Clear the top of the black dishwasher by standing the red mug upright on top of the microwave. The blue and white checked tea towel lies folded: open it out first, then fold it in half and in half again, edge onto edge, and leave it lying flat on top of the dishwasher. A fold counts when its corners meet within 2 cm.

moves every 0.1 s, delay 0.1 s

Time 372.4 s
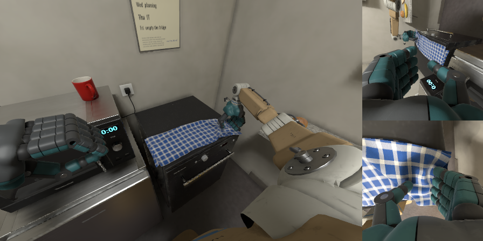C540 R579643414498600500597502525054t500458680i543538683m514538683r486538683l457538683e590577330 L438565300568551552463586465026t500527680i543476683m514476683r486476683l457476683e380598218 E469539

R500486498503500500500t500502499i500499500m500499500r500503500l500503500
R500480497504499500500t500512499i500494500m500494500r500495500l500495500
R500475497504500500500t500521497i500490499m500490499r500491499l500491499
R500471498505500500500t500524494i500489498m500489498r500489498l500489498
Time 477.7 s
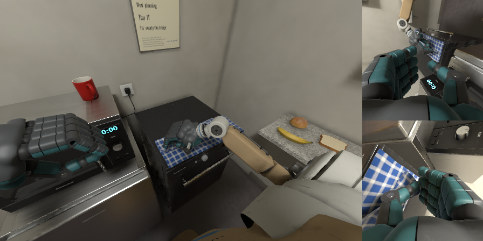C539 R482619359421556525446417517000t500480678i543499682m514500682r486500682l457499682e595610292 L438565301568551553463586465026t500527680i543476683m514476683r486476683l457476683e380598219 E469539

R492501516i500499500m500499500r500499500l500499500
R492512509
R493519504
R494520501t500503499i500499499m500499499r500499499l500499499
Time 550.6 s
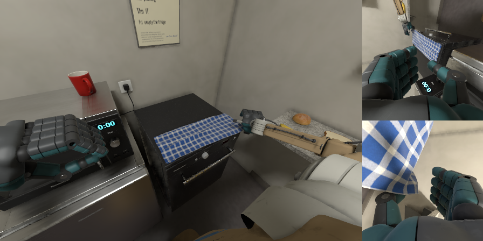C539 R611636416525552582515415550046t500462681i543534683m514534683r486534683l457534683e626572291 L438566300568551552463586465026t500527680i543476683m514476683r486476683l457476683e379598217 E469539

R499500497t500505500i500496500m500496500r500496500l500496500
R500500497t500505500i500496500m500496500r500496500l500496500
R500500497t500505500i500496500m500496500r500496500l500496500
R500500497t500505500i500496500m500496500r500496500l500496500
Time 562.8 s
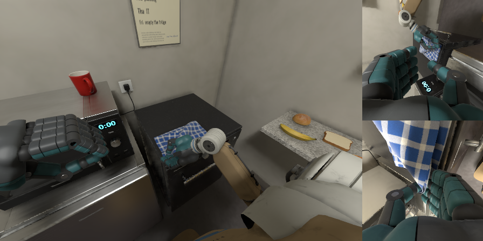C539 R484630343438572530537562430000t500487680i543507684m514507684r486507684l457507684e575625272 L438566300568551553463586465026t500527680i543476683m514476683r486476683l457476683e381598218 E469539

R499492504500501502500
R498484510500503505500
R498478516499504507500
R497476518499504508500
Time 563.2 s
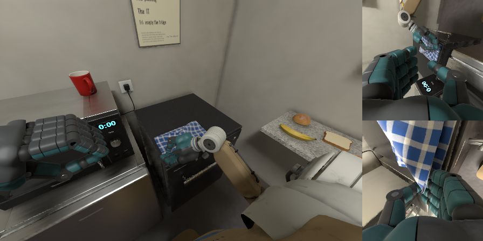C539 R483627345436570532533563430000t500487680i543507684m514507684r486507684l457507684e577624276 L438566300568551553463586465026t500527680i543476683m514476683r486476683l457476683e381598219 E469539

R497474520499505509500
R497473520498506509500
R497472520498506508500
R497473519498506508500
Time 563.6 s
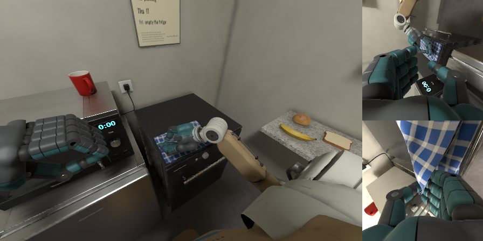C539 R482616353430563535520564426000t500487680i543507684m514507684r486507684l457507684e586617288 L438566300568551553463586465026t500527680i543476683m514476683r486476683l457476683e380598218 E469539

R497473520497506508500
R498473521497507508500
R497473521498507508500
R497474520498507508500
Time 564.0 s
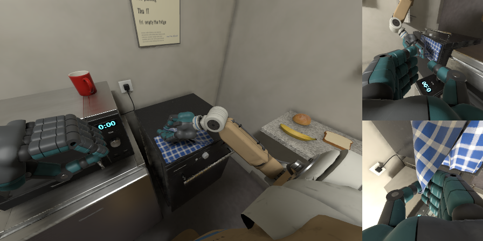C539 R480605363427556538506561421000t500487680i543507684m514507684r486507684l457507684e591608300 L438566300568551553463586465026t500527680i543476683m514476683r486476683l457476683e380598218 E469539

R496474521497506508500
R496474521496506508500
R496475522496507509500
R495476522496507509500
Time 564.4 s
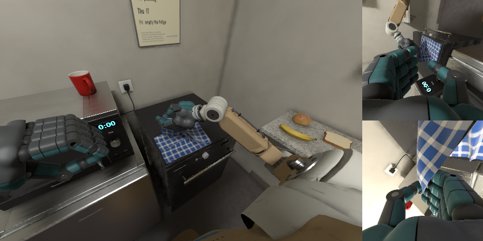C539 R478595372425550542491557418000t500487680i543507684m514507684r486507684l457507684e592601309 L438566300568551553463586465026t500527680i543476683m514476683r486476683l457476683e380598218 E469539

R495477522496506508500
R495478520497506508500
R496481516498505507500
R497485512498504505500
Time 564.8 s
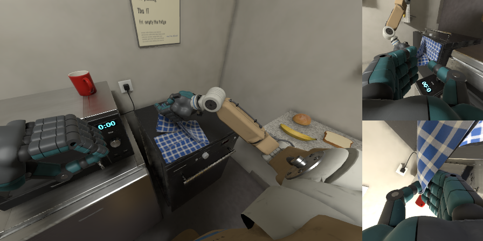C539 R476586382423543546477549416000t500487680i543507684m514507684r486507684l457507684e590597315 L438566300568551553463586465026t500527680i543476683m514476683r486476683l457476683e380598218 E469539

R499491506
R500496501500501501500
hold
hold
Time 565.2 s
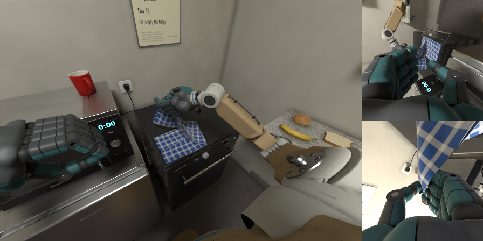C540 R475582386422541548472546416000t500487680i543507684m514507684r486507684l457507684e589596318 L438566300568551552463586465026t500527680i543476683m514476683r486476683l457476683e380598218 E469539

hold
hold
R500498498
hold
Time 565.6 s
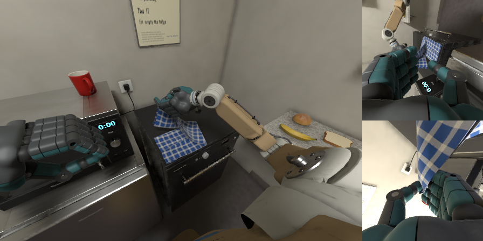C539 R475582386422541548472546416000t500487680i543507684m514507684r486507684l457507684e589596317 L438566300568551552463586465026t500527680i543476683m514476683r486476683l457476683e380598218 E469539

R500498498
hold
hold
hold
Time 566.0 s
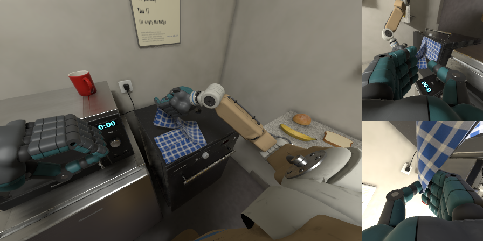C539 R475582386422541548472546416000t500487680i543507684m514507684r486507684l457507684e589596317 L438566300568551552463586465026t500527680i543476683m514476683r486476683l457476683e380598218 E469539

hold
hold
hold
hold
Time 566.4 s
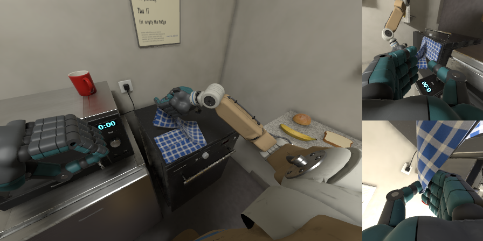C539 R475582386422541548472546416000t500487680i543507684m514507684r486507684l457507684e589596317 L438566300568551552463586465026t500527680i543476683m514476683r486476683l457476683e380598218 E469539

hold
hold
hold
hold
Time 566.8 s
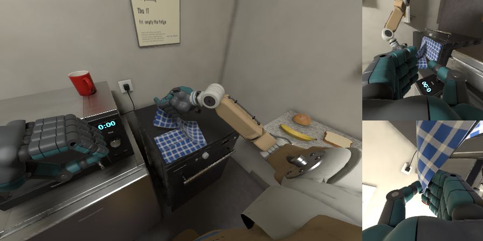C539 R475582386422541548472546416000t500487680i543507684m514507684r486507684l457507684e589596317 L438566300568551552463586465026t500527680i543476683m514476683r486476683l457476683e380598218 E469539

hold
hold
hold
hold
hold
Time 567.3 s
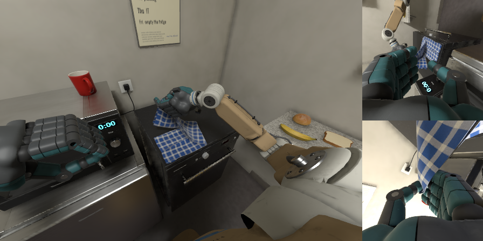C539 R475582386422541548472546416000t500487680i543507684m514507684r486507684l457507684e589596317 L438566300568551552463586465026t500527680i543476683m514476683r486476683l457476683e380598218 E469539

hold
hold
R507492500500506502500
R515486502500512503500
R521482503499516504500
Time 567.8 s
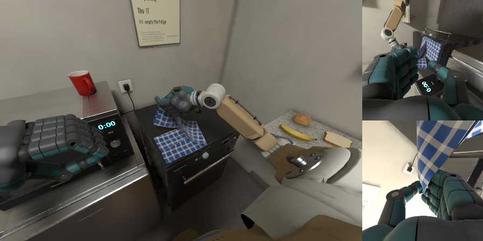C540 R477580386425539553466545417000t500487680i543507684m514507684r486507684l457507684e590596317 L438566300568551552463586465026t500527680i543476683m514476683r486476683l457476683e380598218 E469539

R523482504499518505500
R523483505500518506500
R523485507500518506500t500523489
R525487508499519505500
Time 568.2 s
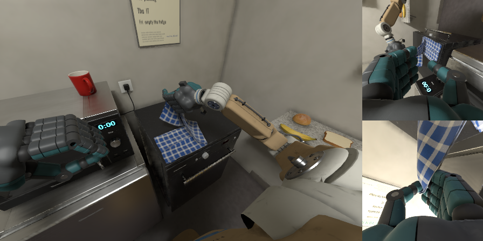C539 R487574389437535569443540428000t500487680i543507684m514507684r486507684l457507684e595591317 L438566300568551552463586465026t500527680i543476683m514476683r486476683l457476683e380598218 E469539

R526488508500519505500
R526488509500519505500
R527489510500519505500
R528490511500519505500
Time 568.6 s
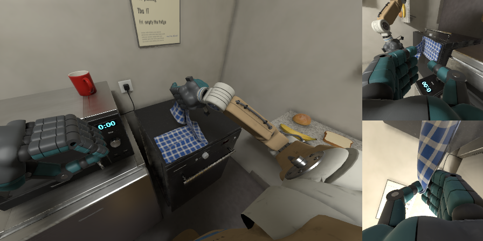C539 R498569394455532583423534446000t500487680i543507684m514507684r486507684l457507684e595591317 L438566300568551552463586465026t500527680i543476683m514476683r486476683l457476683e380598218 E469539

R528492511500519505500
R527494511500518505500
R527496512500518505500
R530498514500516505500
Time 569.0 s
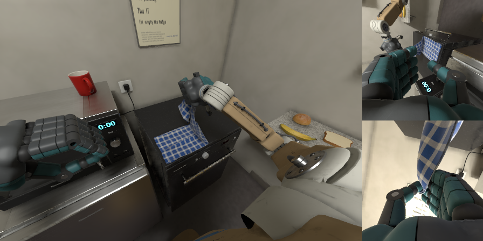C539 R510567399476529592409527467000t500488680i543507684m514507684r486507684l457507684e592593318 L438566300568551552463586465026t500527680i543476683m514476683r486476683l457476683e380598218 E469539

R533500515500515505500
R535502517500514505500
R535504517500514505500
R535505517500514505500
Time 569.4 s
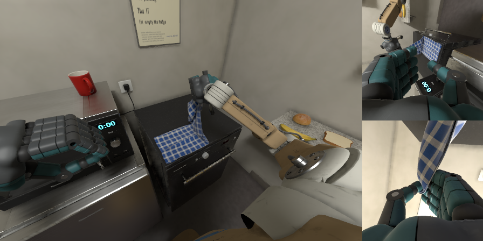C539 R524568407493529596403520487000t500488680i543507684m514507684r486507684l457507684e595590318 L438566300568551553463586465026t500527680i543476683m514476683r486476683l457476683e380598218 E469539

R533506516500513505500
R533508515500512506500
R533510514499511506500
R532512512500510506500
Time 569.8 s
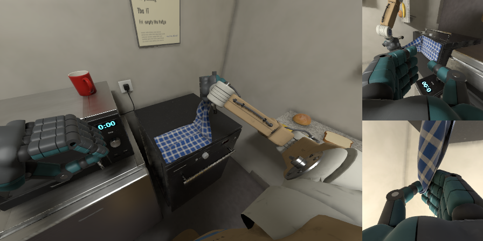C540 R539572414508529595401511505000t500488680i543507684m514507684r486507684l457507684e600586317 L438566300568551552463586465026t500527680i543476683m514476683r486476683l457476683e380598218 E469539

R528515510500509505500
R522514507500507504500
R516510504500505503500
R509505501
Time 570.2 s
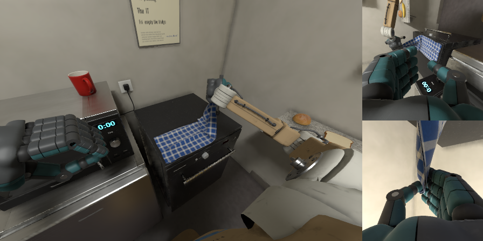C540 R549578419517531594401504517000t500488680i543507684m514507684r486507684l457507684e604584315 L438566300568551552463586465026t500527680i543476683m514476683r486476683l457476683e380598217 E469539

R503500499
hold
hold
hold
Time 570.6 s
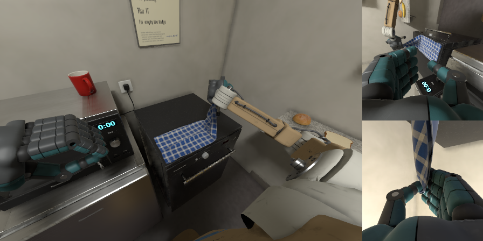C539 R551580420518531593402503518000t500488680i543507684m514507684r486507684l457507684e605584314 L438566300568551552463586465026t500527680i543476683m514476683r486476683l457476683e380598217 E469539

hold
hold
hold
hold
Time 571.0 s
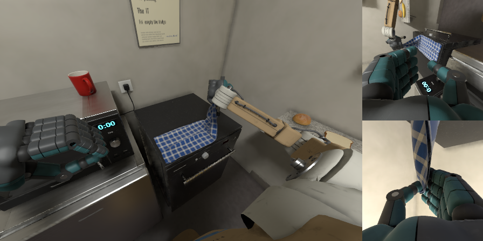C540 R551580420518531593402503518000t500488680i543507684m514507684r486507684l457507684e605584314 L438566300568551552463586465026t500527680i543476683m514476683r486476683l457476683e380598217 E469539

hold
hold
hold
hold
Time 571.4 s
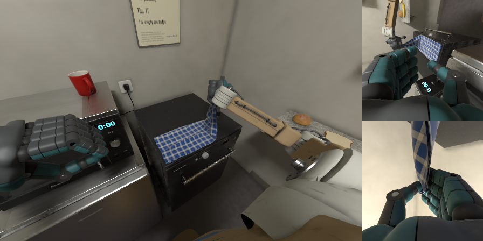C540 R551580420518531593402503518000t500488680i543507684m514507684r486507684l457507684e605584314 L438566300568551552463586465026t500527680i543476683m514476683r486476683l457476683e380598217 E469539

hold
hold
hold
hold
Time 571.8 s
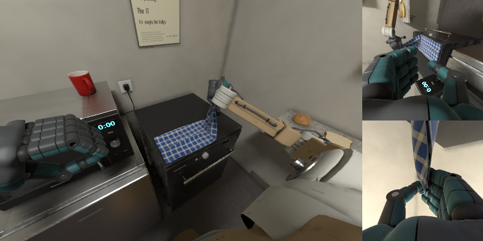C540 R551580420518531593402503518000t500488680i543507684m514507684r486507684l457507684e605584314 L438566300568551552463586465026t500527680i543476683m514476683r486476683l457476683e380598217 E469539

R492495495500498499500
R483493491500496498500
R475491488500494497500
R471490486501493496500
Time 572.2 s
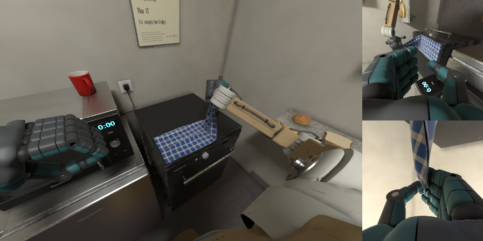C540 R546578418515531594401505514000t500488680i543507684m514507684r486507684l457507684e603585314 L438566300568551552463586465026t500527680i543476683m514476683r486476683l457476683e380598217 E469539

R469490483501492495500
R469491481501491495500
R469491480500489494500
R470491480500487494500
